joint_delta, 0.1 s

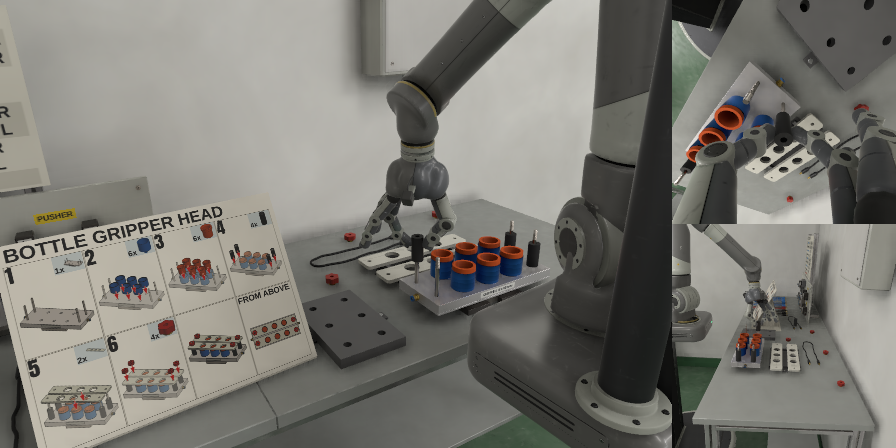R joints 25 -5 34 135 -21 50 -35, 421 23 145, 13 -13 -98, 81 59 2, 18, tips 0 -22 175, 30 97 176, 0 19 178, -30 95 176. Torso joints 751. Base. Camera -268 625 524, 80 -48 -36, -53 -85 -4

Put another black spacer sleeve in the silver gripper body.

R500519504510488471530485t500508497i500500500m500485495r500500500 B500500500
